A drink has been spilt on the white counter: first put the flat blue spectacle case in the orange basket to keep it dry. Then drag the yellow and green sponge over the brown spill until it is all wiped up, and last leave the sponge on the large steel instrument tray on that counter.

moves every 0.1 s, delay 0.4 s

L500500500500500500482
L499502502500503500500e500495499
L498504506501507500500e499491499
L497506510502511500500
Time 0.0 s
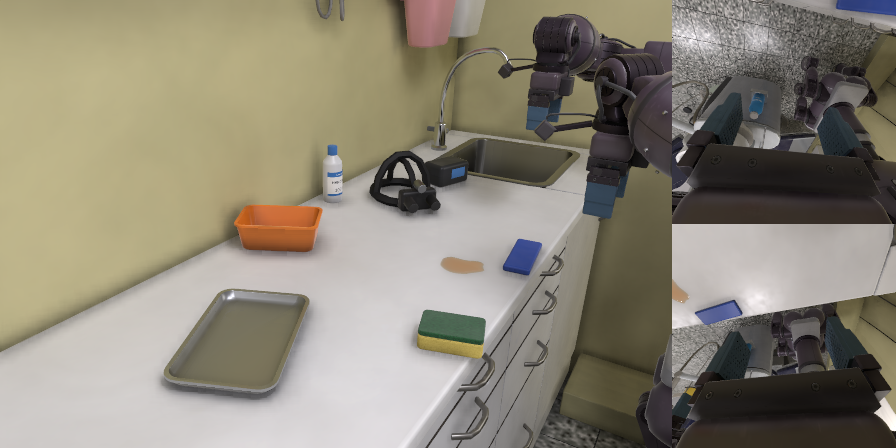C523 R611568552502600501555498584094e664542616 L600575451500600501556499583094e630555374

L495509513502515501500
L494510515503518501500
L495510515503518501500
L495510515503518501500
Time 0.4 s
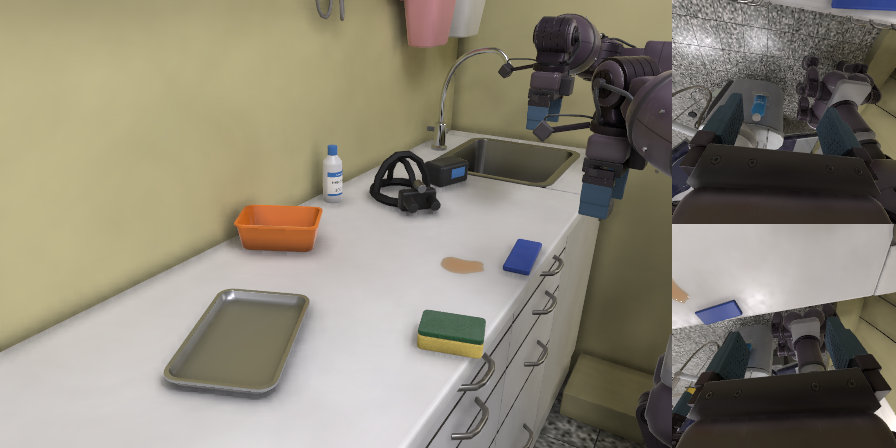C523 R611568552502600501555498584094e665542616 L599576453500600502564498577077e629553374

L495510516503518501500
L494510516503518501500
L494511515503518501500
L495511515503518501500
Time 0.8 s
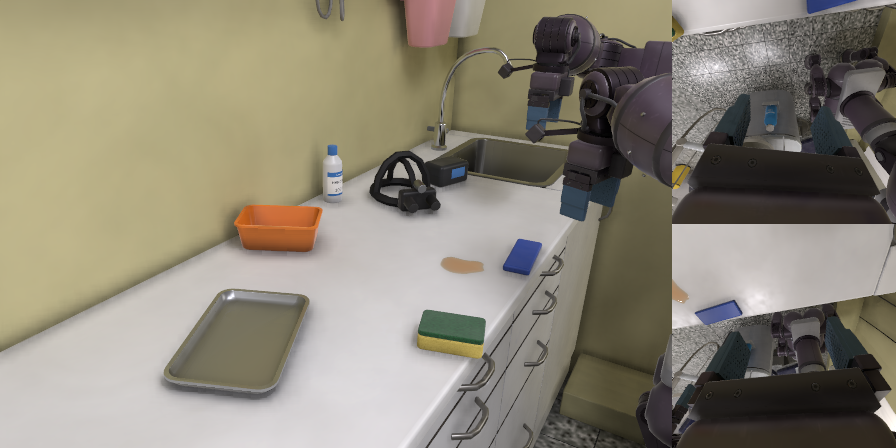C523 R611568552502600501555498584094e665542616 L597581460500600506582497557076e625550376

L495510515503518501500
L495510515503518500500
L495510516503518500500e488482510
L494510516503518501500e487480511
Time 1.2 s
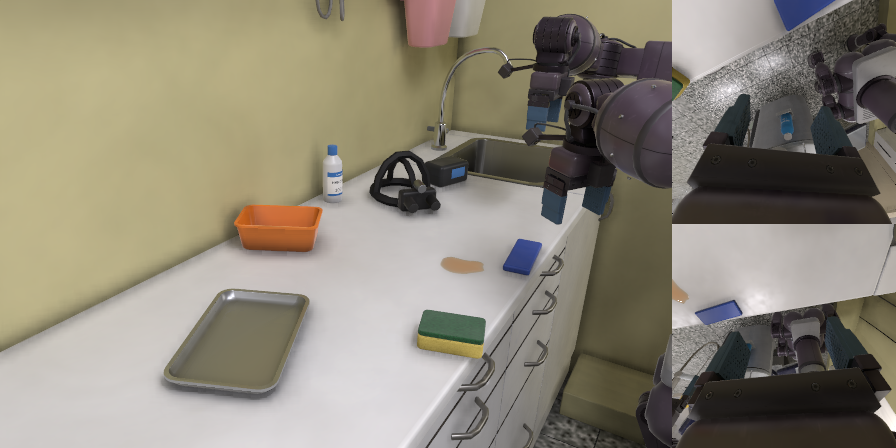C523 R611568552502600501555498584094e665542616 L595586467501599510595496532076e620546380

L495510515503518501500e488486512
Re500501501 L495510515503518501500e487496511
Re501501500 L495511515503518501500e486513511
L494513517503518501500e486528510
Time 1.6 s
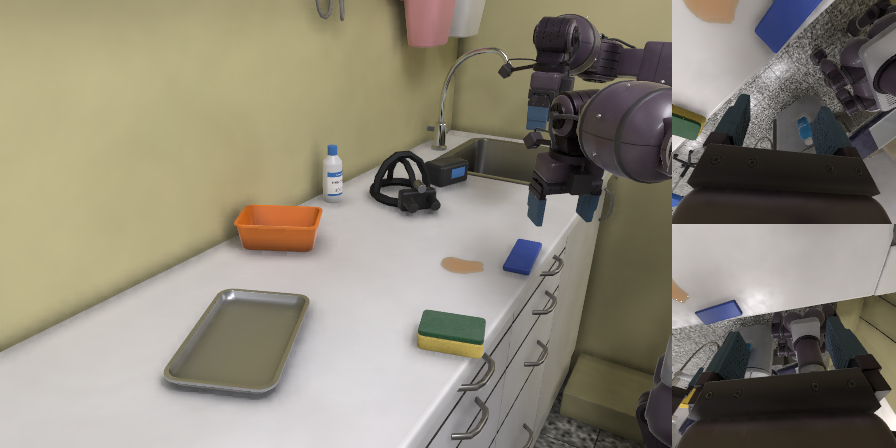C523 R611568552502600501555498584094e664542616 L592591474504599513600495505076e615539384

L495516518503518501500
L494521520503517501500
L493528521502516500500
L493529519502512500500
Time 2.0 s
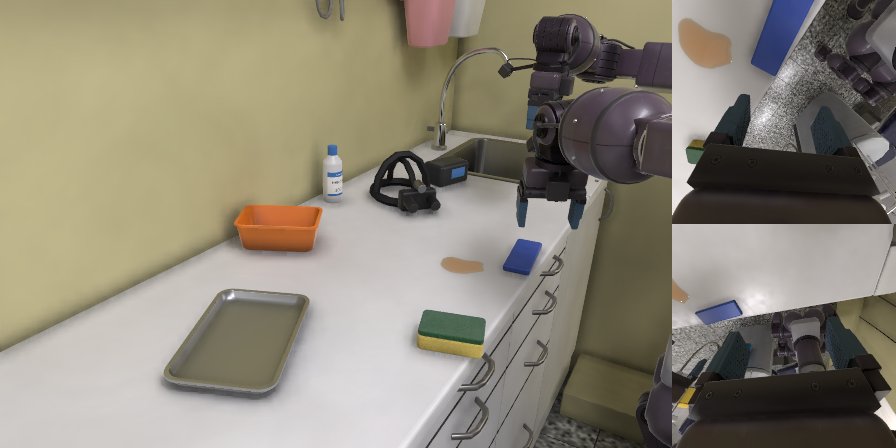C523 R611568552502600501555498584094e664542616 L590596480507598516597497477076e609543389

L496524514501506501500
L498515507
L499506503
L500502500500500500500
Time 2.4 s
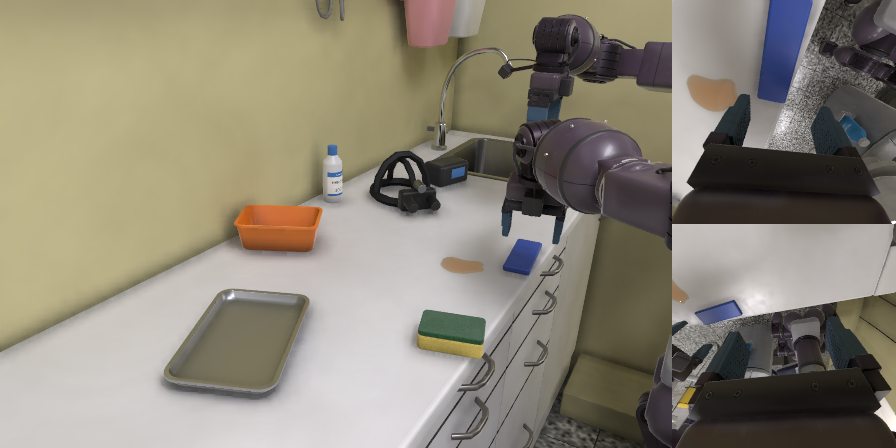C523 R610568552502600501555498584094e665542616 L587607489511598517589498455076e603560396

hold
hold
hold
L499511499
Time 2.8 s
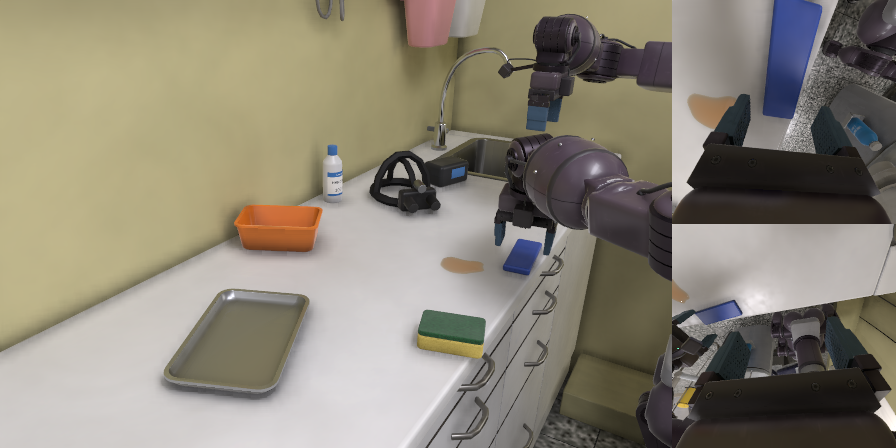C523 R611568552502600501555498584094e665542616 L587611491510598517588499453076e602564399

L498521498
L499523499
L500519500
L500511501
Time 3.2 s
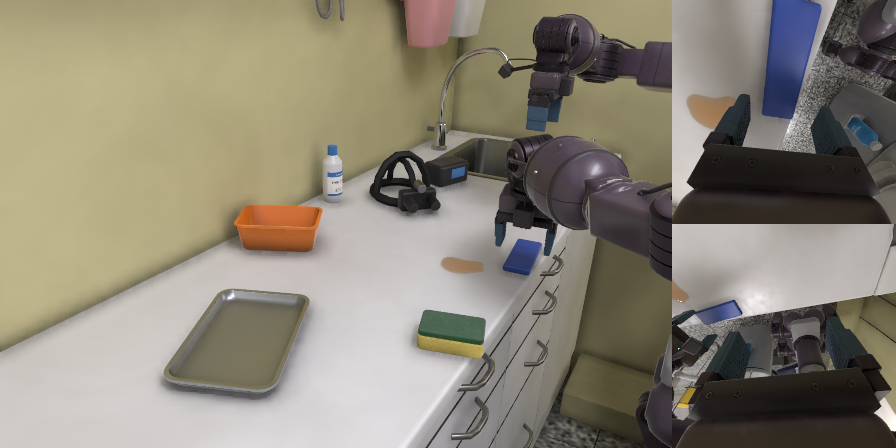C523 R611568552502600501555498584094e665542616 L587612491510598517588499453076e603565398

L500503500
L500500500
L500500500500500500462
hold
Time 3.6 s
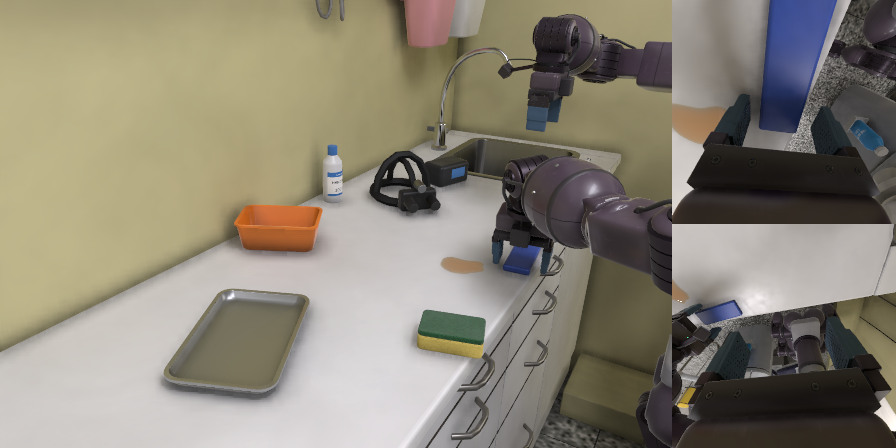C523 R611568552502600501555498584094e665542616 L587621491510598517588499453076e604570399

L500500500
hold
hold
hold
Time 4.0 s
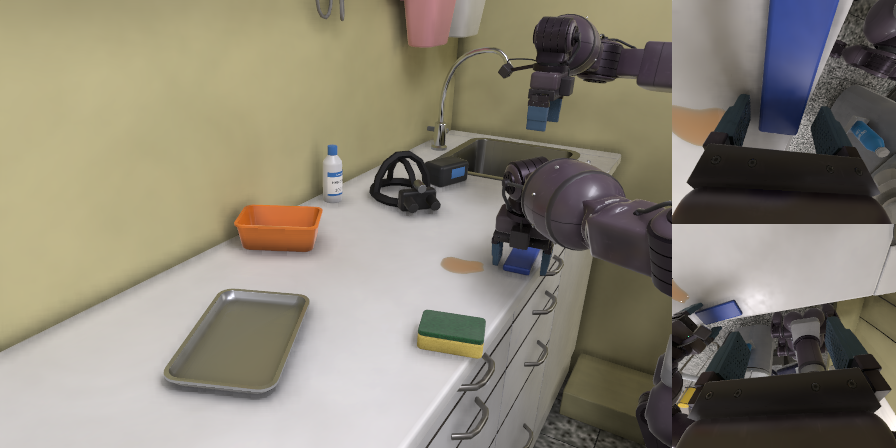C523 R611568552502600501555498584094e665542616 L587621491510598517588499453069e604570399

L500498500
L500490500
L499480500
L495471501
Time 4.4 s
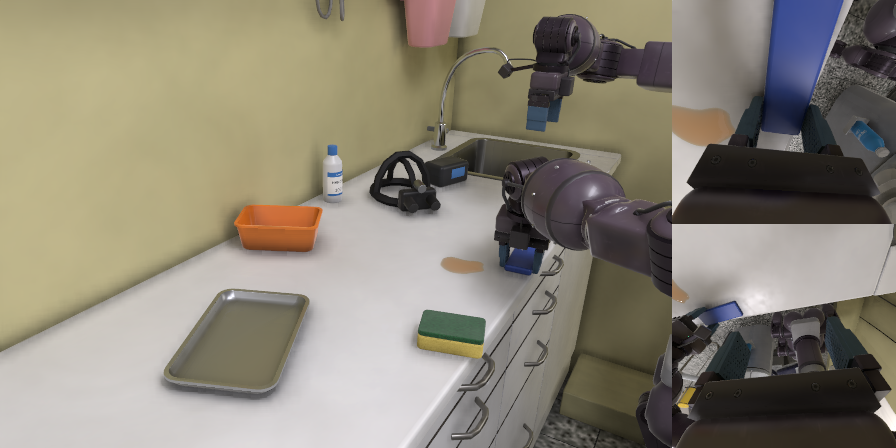C523 R611568552502600501555498584094e665542616 L587621491510598517588499453049e604570399

L490467501
L486472502
L486481502
L490490502
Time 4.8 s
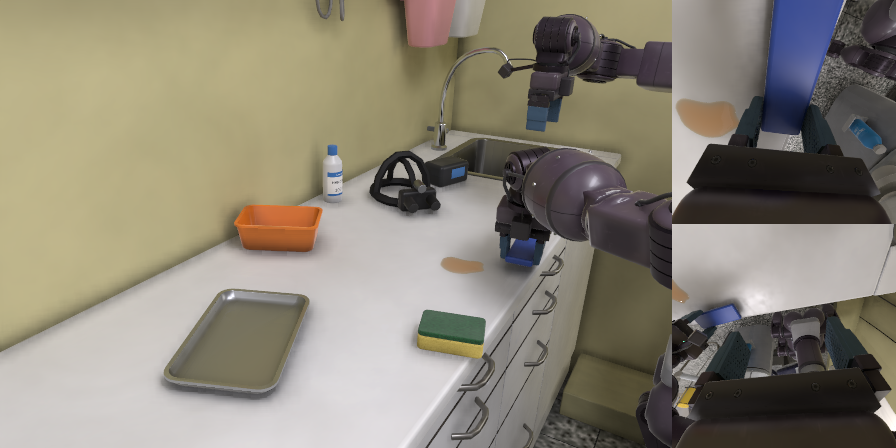C523 R611568552502600501555498584094e665542616 L586613491510598517588499453049e602565399

hold
L500500500
hold
hold
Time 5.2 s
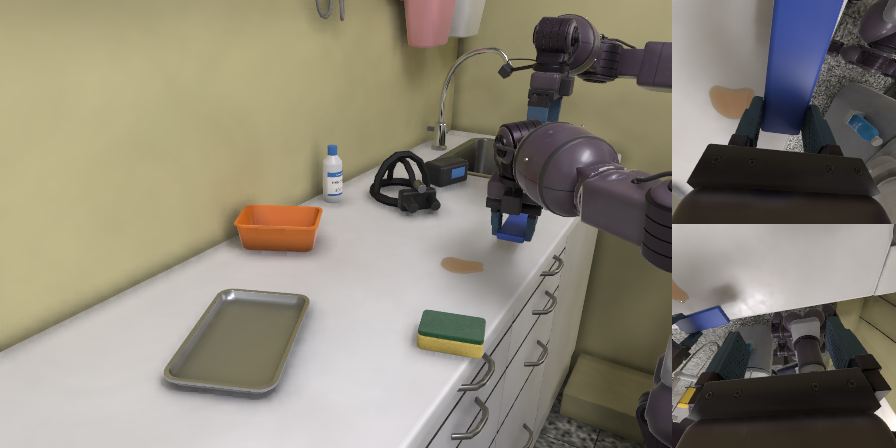C523 R611568552502600501555498584094e665542616 L580604492510598517588499453049e600562400

R500501500
R500502500
R500503500e498502502 L500499500e499501499
R500504500e497503502
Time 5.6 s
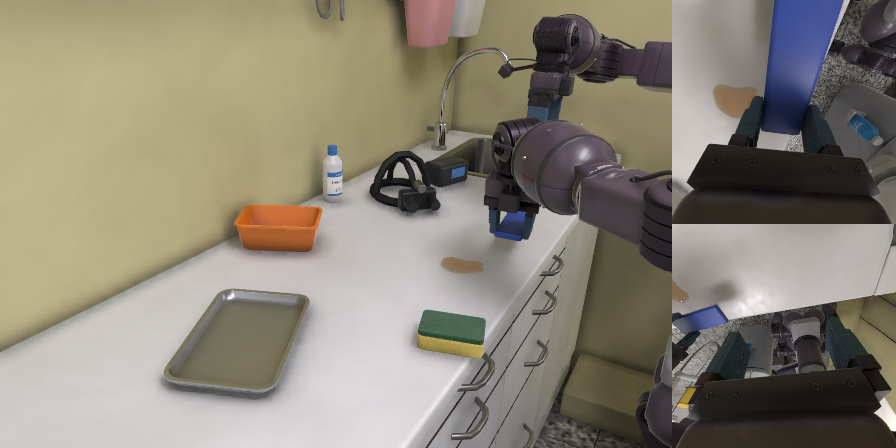C523 R611568552502600501555498584094e665542616 L580604492510598517588499453049e600562400

R499505500e497505502
R500504500e497505502
R501506500e496507503 Le498499498
R499507500e495508503 Le498499498
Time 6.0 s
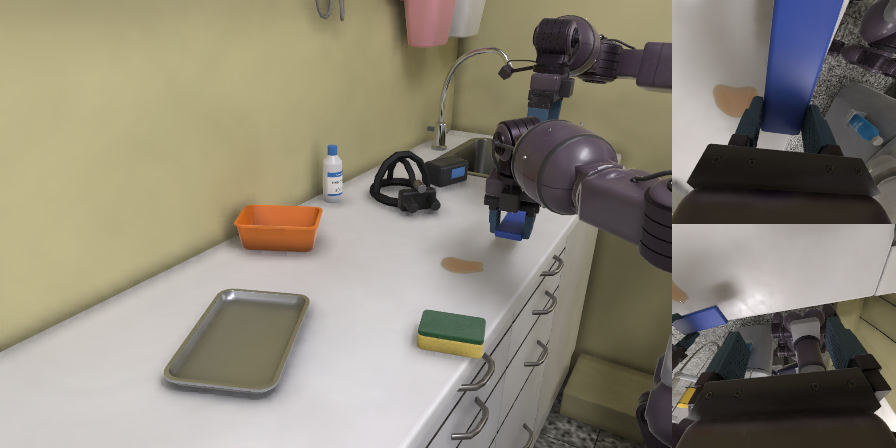C523 R611569552502600501555498584094e664543617 L580604492510598517588499453049e600562400

R499508500e494510503 Le498499498
R500508500e494510504 L500499500e497499498
R500509501500500499500e494511504 Le497499498
R500509501e493512504 Le497498498
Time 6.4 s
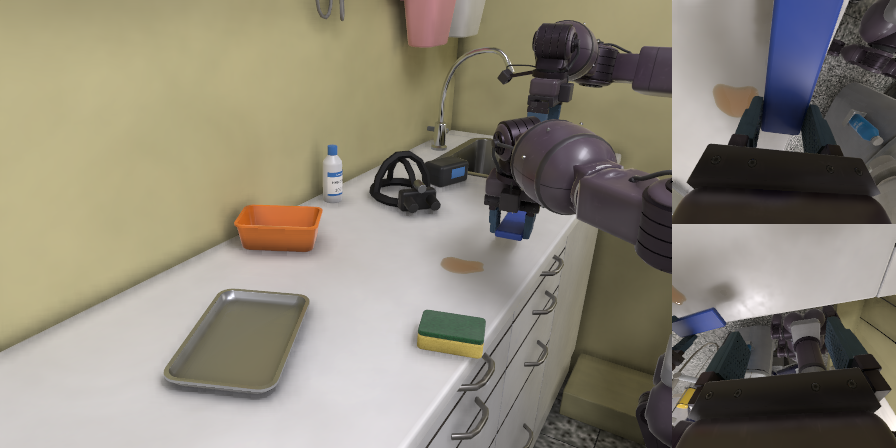C523 R610572552502600501555498584094e662546618 L580604492510598517588499453049e599562400

R500510500e492514505 Le497497498
R500511500e492515505 L500499500e497496498
R500511500e492515505 Le498495498
R500511499e492515504 L500499500501500500500e498495498
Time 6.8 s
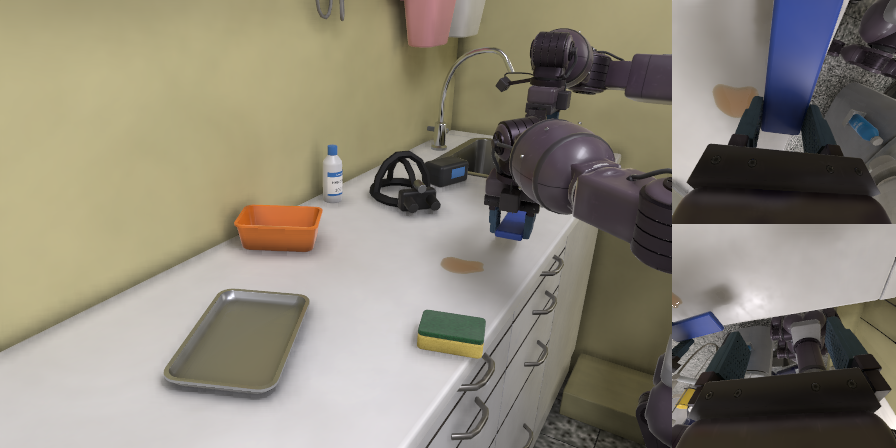C523 R610576553503600501555498584094e659551620 L580603492510598517588499453049e597561400

R500511499e491516504 Le499495499
R500511500e490517505 Le498495499
R500512501e490518505 Le498500500
R500512500e490518504 Le498507500
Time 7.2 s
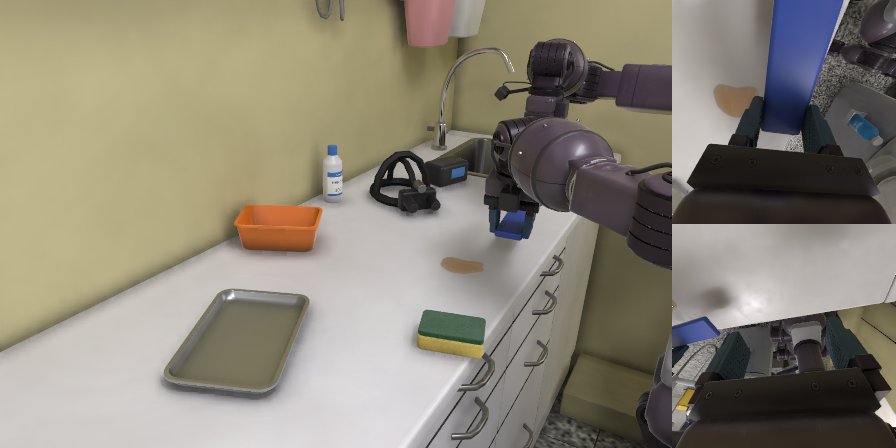C523 R610581552502600501555498584094e656558622 L580603492510598518588500453049e596559399

R500511499e491517504 Le497515500
R500512499e491517504 Le496521501
R500513500e491518504 Le495524502
R500512500e491518504 Le495524502
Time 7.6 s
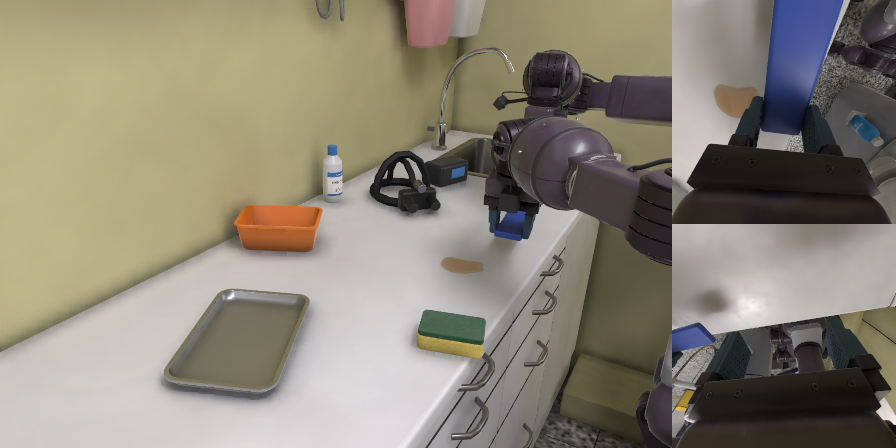C523 R610586553503600501555498584094e651566624 L580603492510598518588500453049e596560399

R500511500e491517503 Le494523503
R500510500e491516503 Le494521503
R500510500e492516503 Le494519503
R500510500e492515502 L500501500e494517504
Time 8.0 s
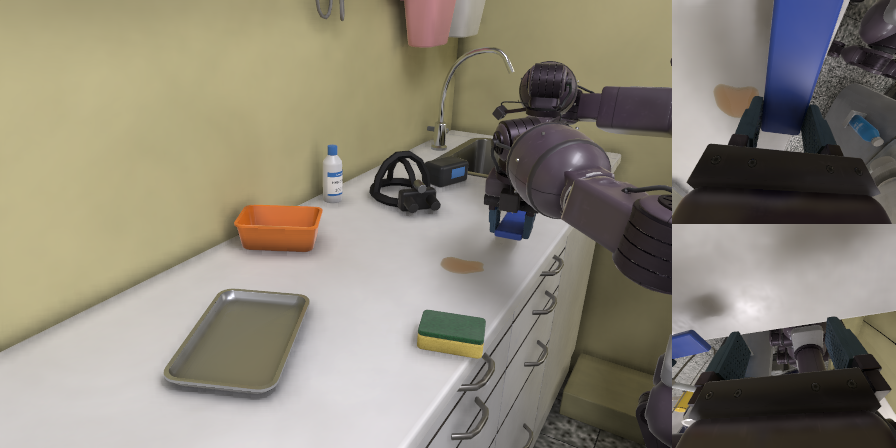C523 R610592552503600501555498584094e647573625 L580603492510598518588500453049e594570399

R500509500e493514502 Le495515504
R500509500e493514502 Le495514504
R500509500e494513501 Le495512504
R500508500e494512501 L500501500e495511504
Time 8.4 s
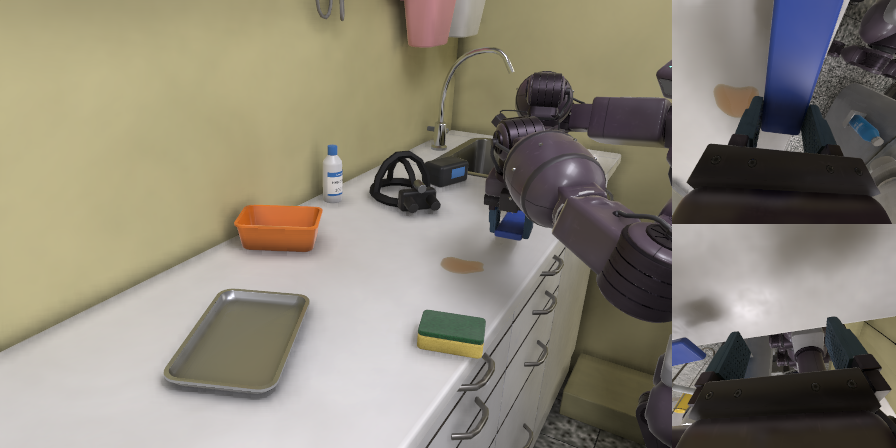C523 R610596552503600501555498584094e643580626 L580603492510598518588500453049e592579400

R501506499e495510501 Le495510503
R501507499e496510501 L500501500e496509503
R500506500e496508501 Le496507503
R500505500500500501500e497507501
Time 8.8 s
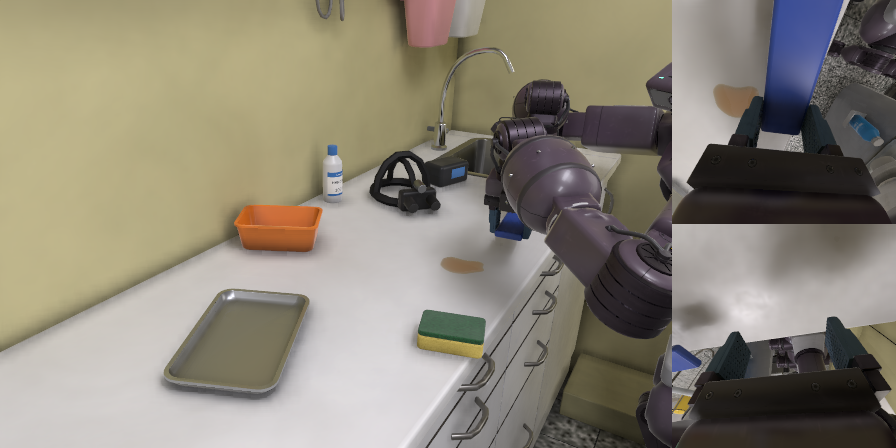C523 R610600552502600501555498584094e641586626 L580603492510598518588500453049e590584402

R500504500e498506501
R500502500e498504500
R500502500e498503500
R500502500
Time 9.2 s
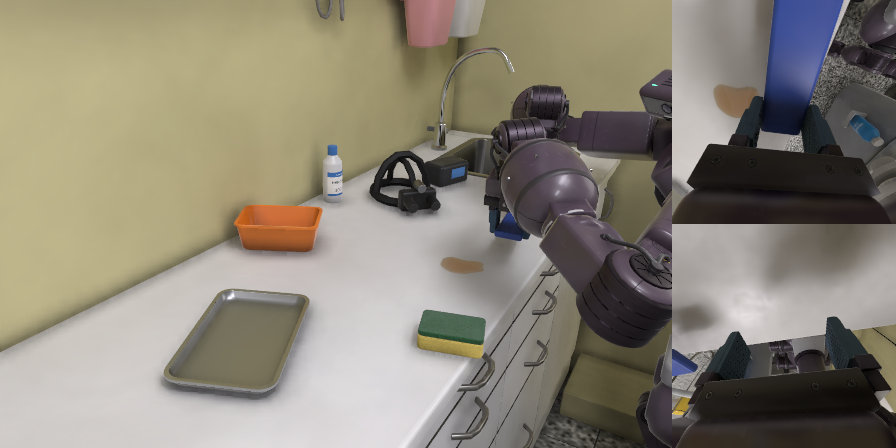C523 R611602552502600501555498584094e639589627 L580603492510598518588500453049e589588403

hold
hold
L500501500
hold
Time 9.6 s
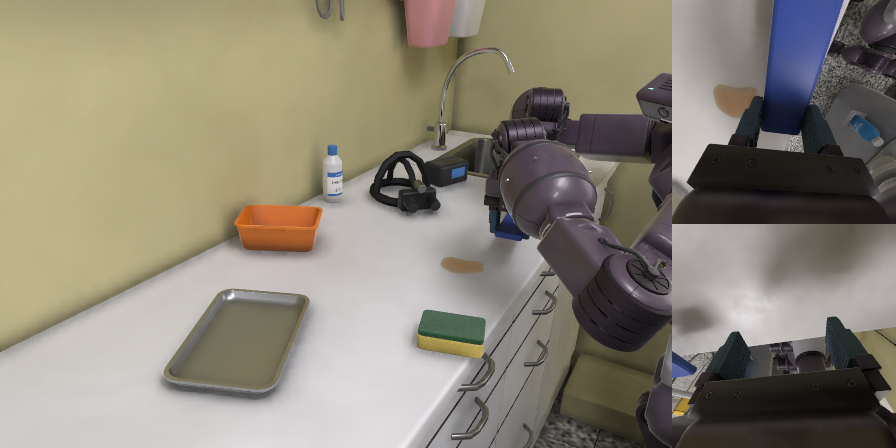C523 R611603552502600501555498584094e638591627 L580604492510598518588500453049e588589403

hold
R500499500 L500499500
R500498500e497501499 L500498500e497503502
Re493505499 Le495509504
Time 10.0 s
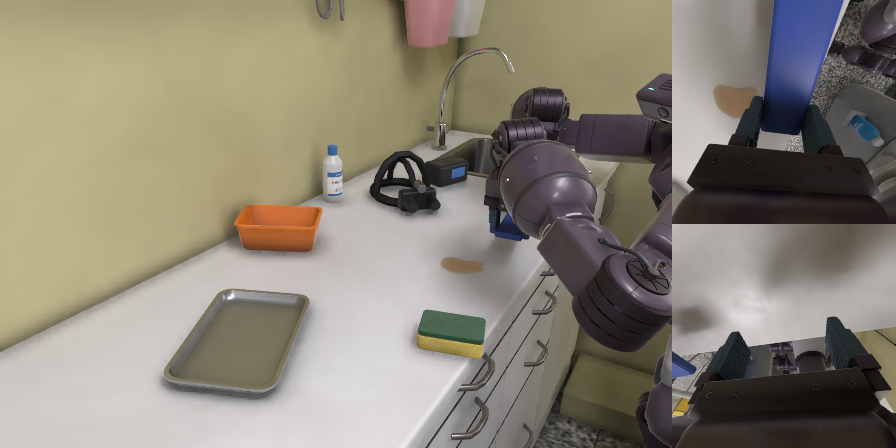C523 R611603552502600501555498584094e638591627 L580604492510598518588500453049e588589403

Re490509498 Le493514505
R500500500e489510498 L500500500e492515506
R500500499e490506499 L501500500e492513506
Re493503500 Le494510505
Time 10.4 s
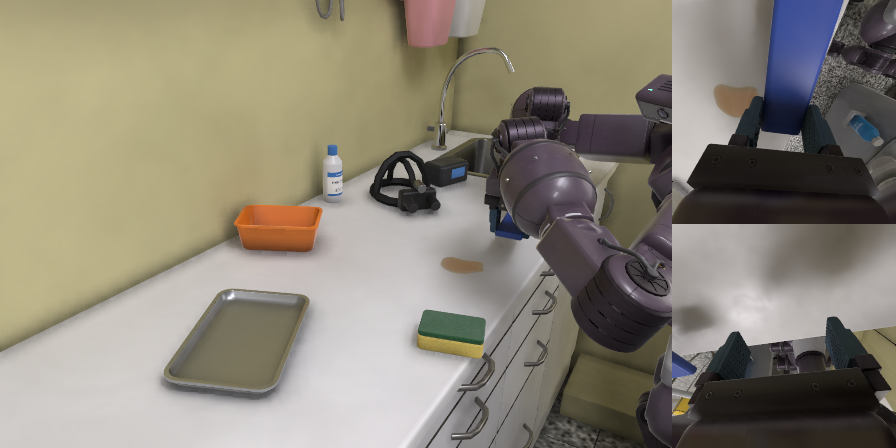C523 R611603552502600501555498584094e637591627 L580603492510598518588500453049e587591404

R500501501 L500501500
R501500500 L500500500
L500500500
hold
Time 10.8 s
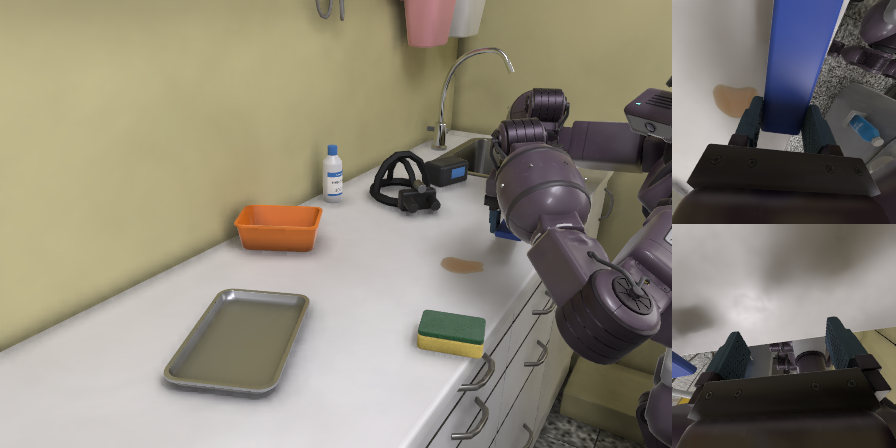C523 R610603552502600501555498584094e633595626 L580604492510598518588500453049e584597406

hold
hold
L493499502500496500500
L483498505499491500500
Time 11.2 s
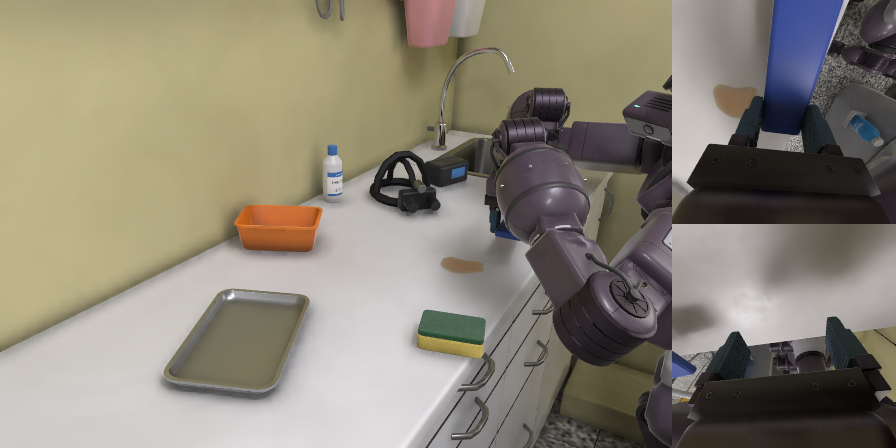C523 R611603552502600501555498584094e633595626 L580604492510598518588500453049e584597406

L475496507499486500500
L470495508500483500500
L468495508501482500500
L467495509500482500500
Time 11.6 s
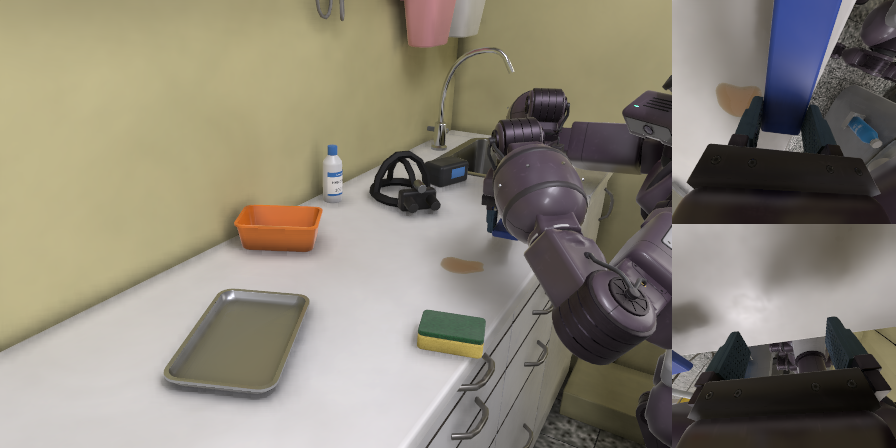C523 R611603552502600501555498584094e633595627 L577603493509598518591499459049e583595407

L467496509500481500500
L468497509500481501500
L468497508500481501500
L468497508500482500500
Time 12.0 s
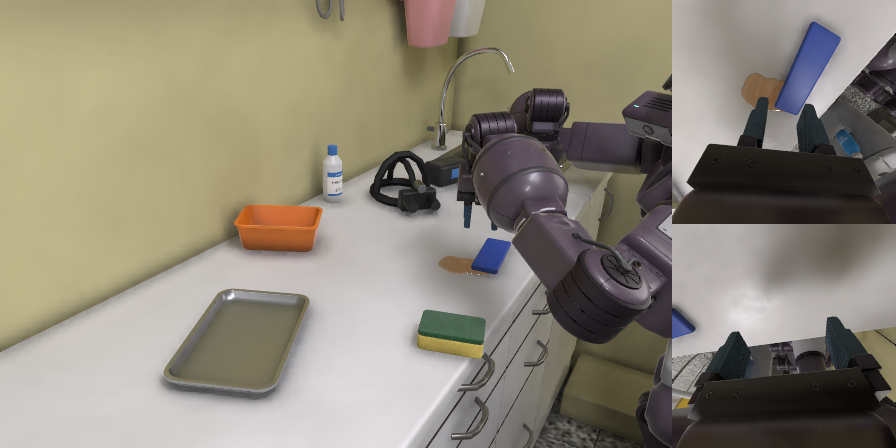C523 R611603552502600501555498584094e633595627 L563601497504598520599499484038e581587409

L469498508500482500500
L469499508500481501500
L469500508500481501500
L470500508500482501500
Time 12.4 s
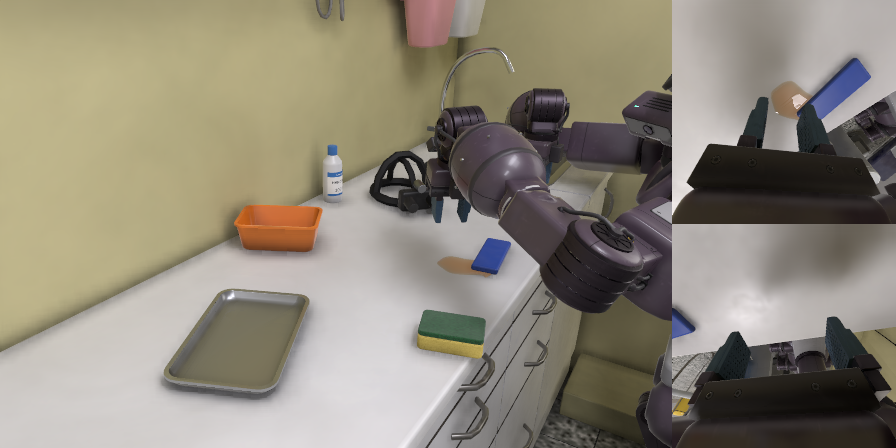C523 R611603552502600501555498584094e633595627 L549599500499598520599499513038e579578413

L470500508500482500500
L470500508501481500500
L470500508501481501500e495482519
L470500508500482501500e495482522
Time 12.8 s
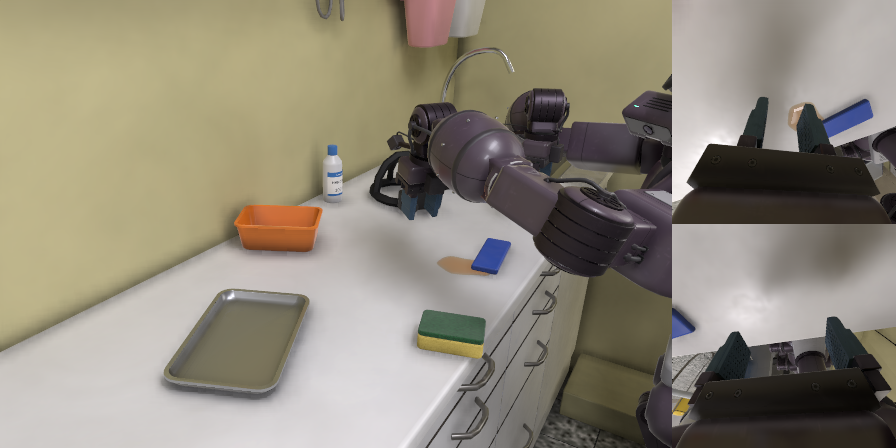C523 R611603552502600501555498584094e633595627 L535599504493598518592499540038e577569419

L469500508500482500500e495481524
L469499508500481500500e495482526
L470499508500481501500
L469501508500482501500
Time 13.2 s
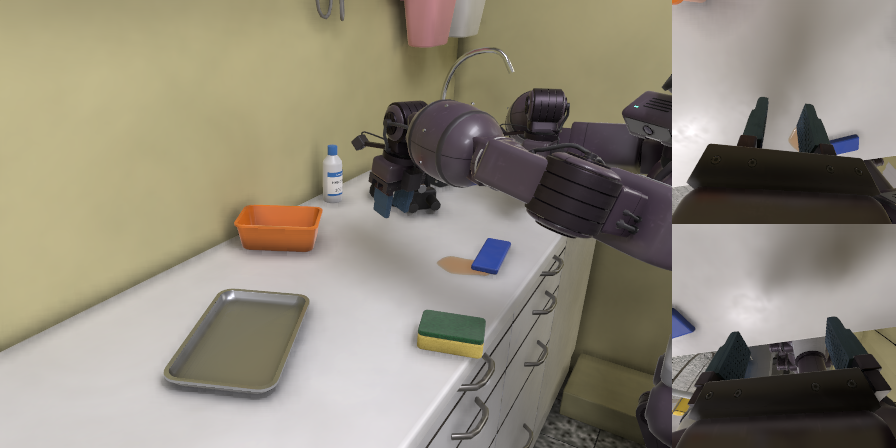C523 R611603552502600501555498584094e632595626 L522599508488598516577499564038e575560428

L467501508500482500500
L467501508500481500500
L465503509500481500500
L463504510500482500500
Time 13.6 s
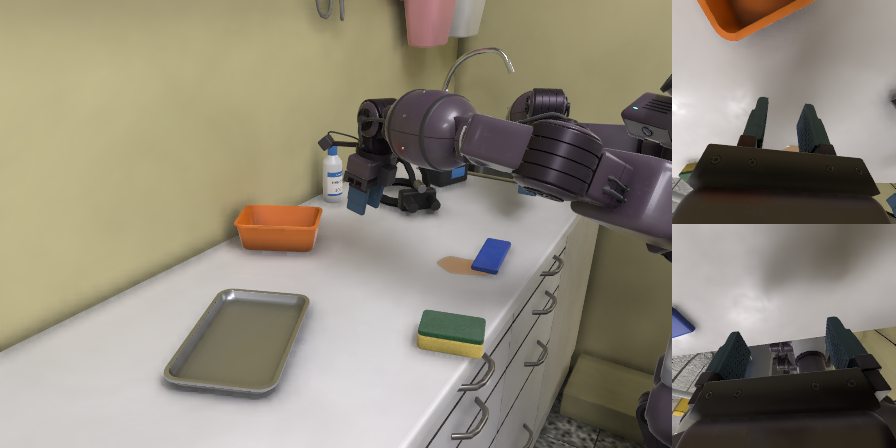C523 R611603552502600501555498584094e632595626 L508599511484598512556500583038e573552440

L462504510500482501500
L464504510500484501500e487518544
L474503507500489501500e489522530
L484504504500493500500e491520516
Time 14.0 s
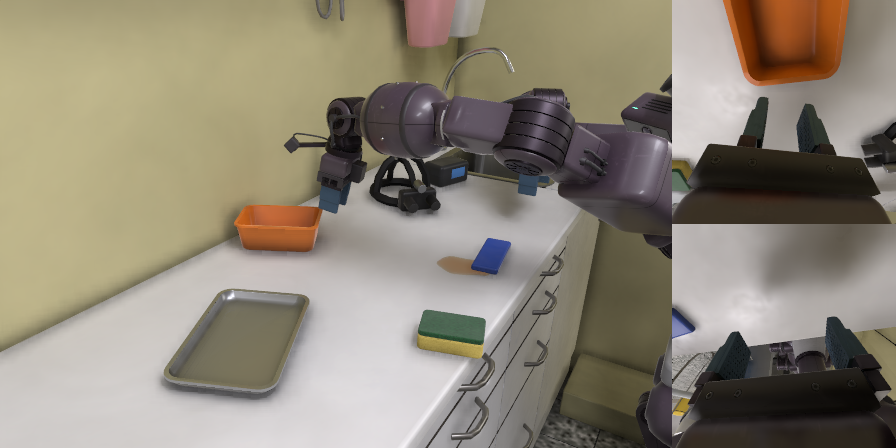C523 R611603552502600501555498584094e632595626 L493600515482598507530499595038e569550459

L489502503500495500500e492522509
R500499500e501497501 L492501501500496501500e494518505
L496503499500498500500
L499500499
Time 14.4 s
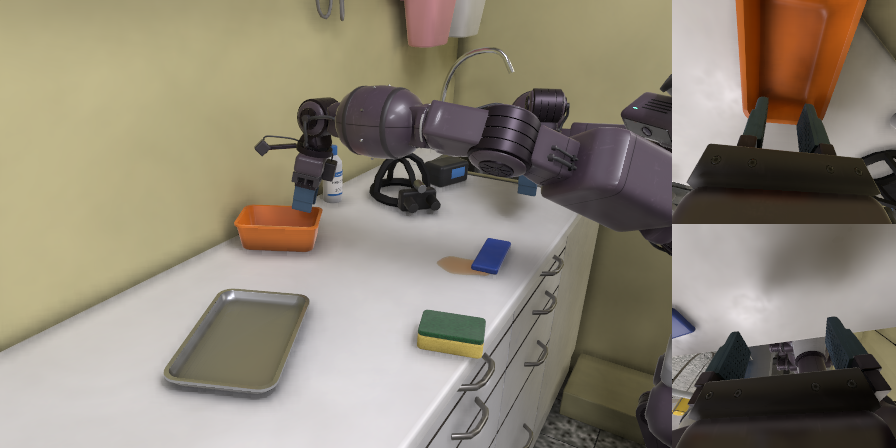C523 R611603552502600501555498584094e632595626 L481602518480598503513500599038e565558473

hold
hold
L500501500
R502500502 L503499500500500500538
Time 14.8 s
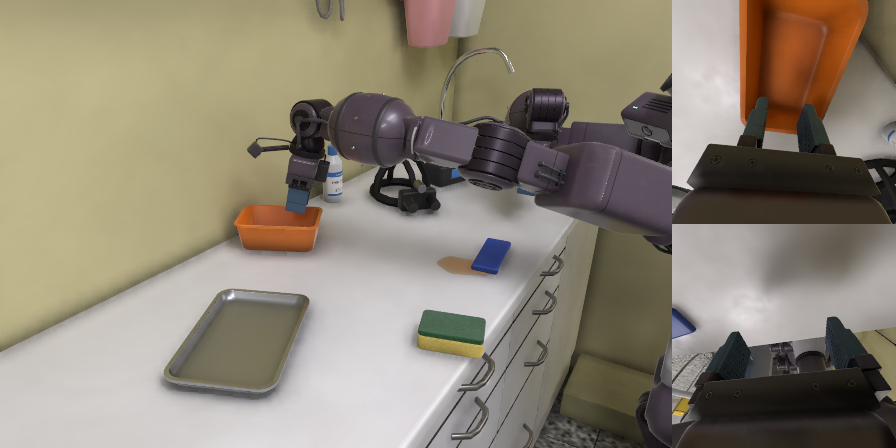C523 R611603552501600501555498584094e633594627 L479602518480598503509499600038e563563474

R507500510e508492513 L513495499500499500500
R512500519e517484524 L524492498500496500500
R517499524e524478531 L536492496500490500500
R519499526e528475533 L543495496500485500500
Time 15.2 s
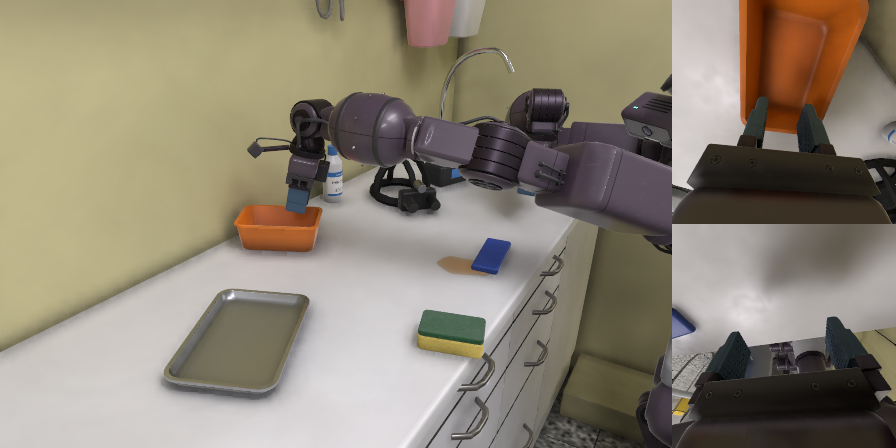C523 R611603553502600501555498584094e633595627 L480602519480598502509499600038e563562474

R515500523e527478528 L546500496500483500500
R510500518e521481520 L547501496500482500500
R507499509e512488511 L548500495500481499500
L548501495500481499500
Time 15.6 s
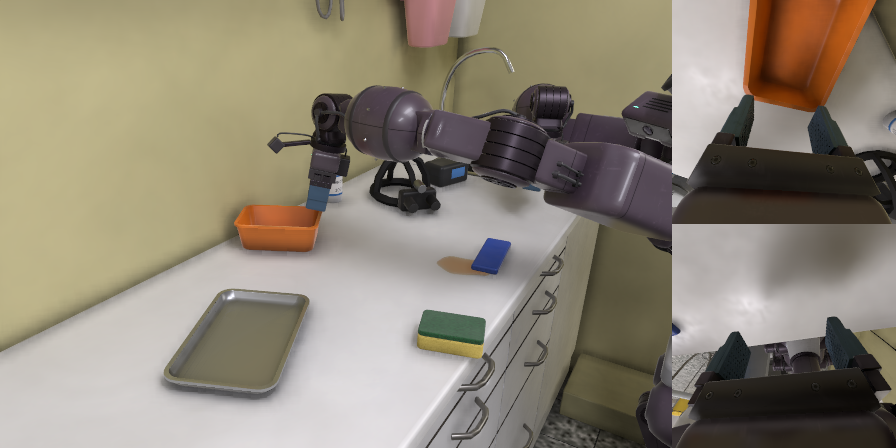C523 R618603562501600501555498584094e642586639 L494599517479598500496499600076e566557458

R499500500 L547501496500482499500
L548500494500482499500
L548500495500481499500
L548501496500481499500
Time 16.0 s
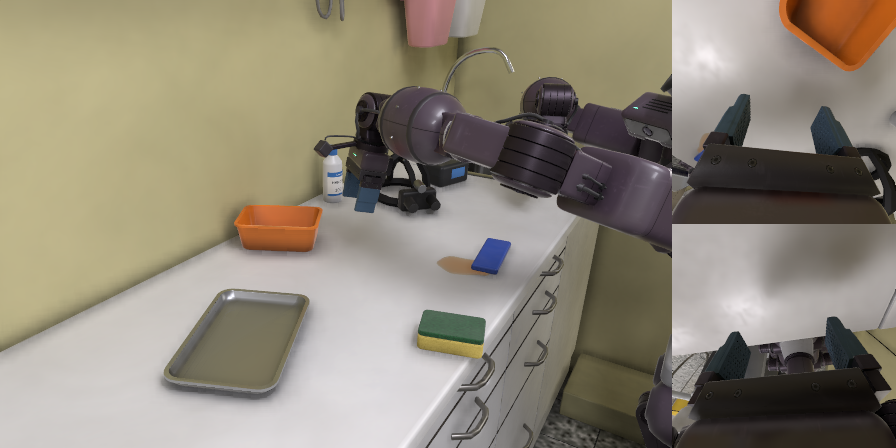C523 R621603567502600501555498584094e648581645 L515599515480598494468499595076e570556444

L549500497500481499500
L549500496500482499500
L548500495500482499500
L547500495500481499500
